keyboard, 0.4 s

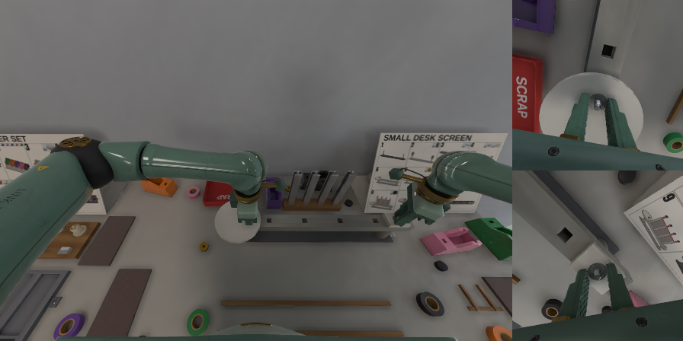R 431 471 245, -1 100 0, 51 1 86, 24. L -21 471 248, 0 100 0, -1 0 -100, 22. Base. Head 0 47. Camera 595, 0 73 68, 100 0 0

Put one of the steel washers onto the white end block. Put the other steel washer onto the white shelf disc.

R> a1 r8 w1 z13 L> a1 r7 s1 z15
